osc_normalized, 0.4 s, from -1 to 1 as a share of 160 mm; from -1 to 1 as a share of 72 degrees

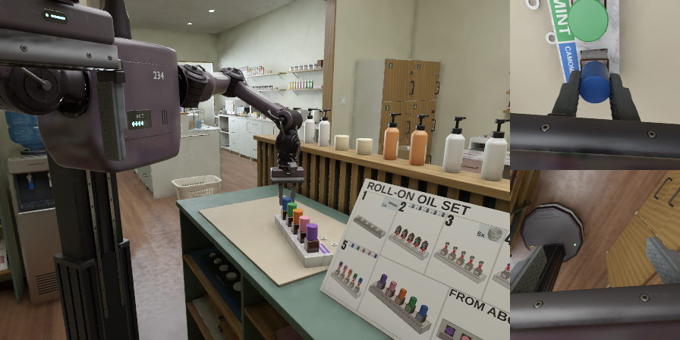R 402 -400 426, 0 0 -100, 0 -100 0, 110. L 293 471 104, 0 0 -100, -89 -45 0, 30. Base. Camera 666 -571 478, -42 88 -23, 90 43 -1

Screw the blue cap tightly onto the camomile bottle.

[0.000, 0.000, 0.000, 0.000, 0.000, 0.000, -1.00, 0.000, 0.000, 0.000, 0.000, 0.000, 0.000, 0.19, 0.000, 0.000, 0.000]
